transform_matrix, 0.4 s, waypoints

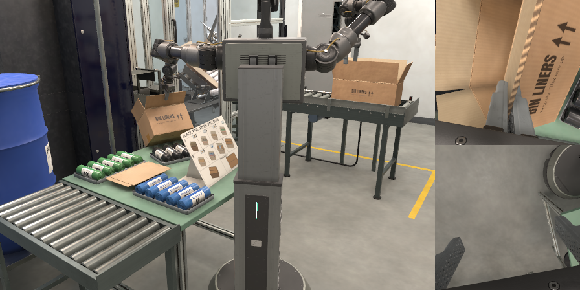R 491 -416 571, 1 0 -100, -87 50 -1, 110. L 582 678 321, 27 28 -92, -64 -66 -39, 3. Base. Camera -1717 -177 826, 92 21 -32, 22 -98 -2
right matrix: -0.501 -0.865 0.008 0.491 -0.865 0.501 0.001 -0.416 -0.005 -0.007 -1.000 0.571; gripper: 0.110
left matrix: 0.718 -0.640 0.272 0.582 -0.696 -0.663 0.276 0.678 0.004 -0.388 -0.922 0.321; gripper: 0.003
base: 0.000 0.000 0.000

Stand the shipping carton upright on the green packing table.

right matrix: -0.501 -0.865 0.006 0.494 -0.865 0.501 -0.001 -0.414 -0.002 -0.006 -1.000 0.572
left matrix: 0.715 -0.665 0.215 0.535 -0.699 -0.681 0.217 0.630 0.002 -0.306 -0.952 0.287; gripper: 0.000
